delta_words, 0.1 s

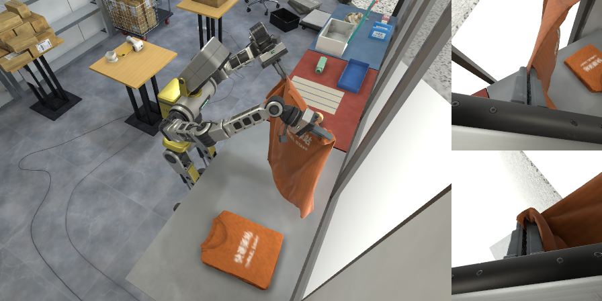R 353 722 608, 87 32 -38, -18 92 36, 3. L 251 727 940, 54 58 -61, -84 34 -42, 2. Base. Camera 1391, 1 80 60, 100 -1 0

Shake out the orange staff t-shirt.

R right 7 down 3 near 4 tipaway 0 open 2 L right 7 down 4 near 4 tipaway 0 close 2 B501500500
